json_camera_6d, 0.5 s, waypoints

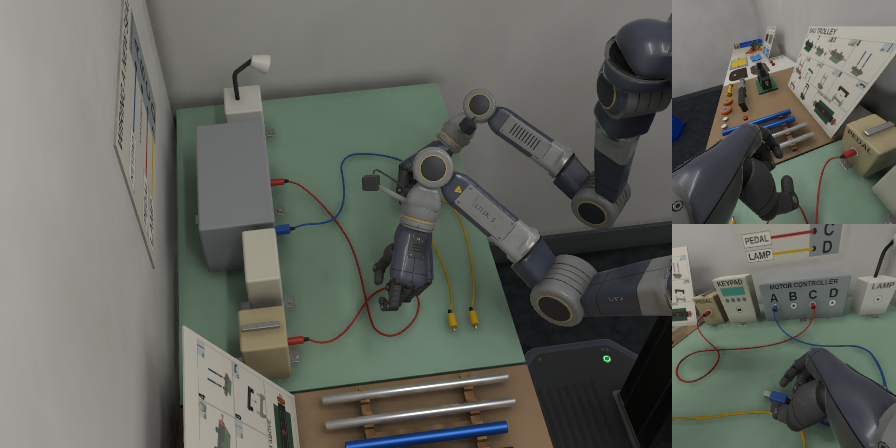R 163 -37 1682, -5 99 15, -99 -7 8, 12, tips 15 28 124, 16 66 125, 6 43 74, -10 40 66, -21 39 59. L 73 120 1408, -42 62 66, -12 -76 64, 15, tips 17 -26 106, 17 -68 108, 7 -44 74, -10 -40 66, -21 -39 59. Base. Camera 1306, -2 -64 -77
{"right": {"position": [0.163, -0.037, 1.682], "rotation": [-0.090, 0.147, -0.985, -0.994, -0.068, 0.080], "gripper": 0.012, "thumb": [0.015, 0.028, 0.124], "index": [0.016, 0.066, 0.125], "middle": [0.006, 0.043, 0.074], "ring": [-0.010, 0.040, 0.066], "little": [-0.021, 0.039, 0.059]}, "left": {"position": [0.073, 0.120, 1.408], "rotation": [-0.900, -0.185, -0.395, -0.125, -0.758, 0.640], "gripper": 0.015, "thumb": [0.017, -0.026, 0.106], "index": [0.017, -0.068, 0.108], "middle": [0.007, -0.044, 0.074], "ring": [-0.010, -0.040, 0.066], "little": [-0.021, -0.039, 0.059]}, "base": [0.000, 0.000, 0.000]}

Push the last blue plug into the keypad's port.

{"right": {"position": [0.166, -0.027, 1.694], "rotation": [-0.095, 0.145, -0.985, -0.994, -0.074, 0.085], "gripper": 0.011, "thumb": [0.015, 0.028, 0.124], "index": [0.015, 0.065, 0.125], "middle": [0.006, 0.043, 0.074], "ring": [-0.010, 0.040, 0.067], "little": [-0.021, 0.039, 0.059]}, "left": {"position": [0.073, 0.120, 1.409], "rotation": [-0.900, -0.186, -0.394, -0.125, -0.757, 0.641], "gripper": 0.015, "thumb": [0.017, -0.026, 0.106], "index": [0.017, -0.068, 0.108], "middle": [0.007, -0.044, 0.074], "ring": [-0.010, -0.040, 0.065], "little": [-0.021, -0.040, 0.060]}, "base": [0.000, 0.000, 0.000]}
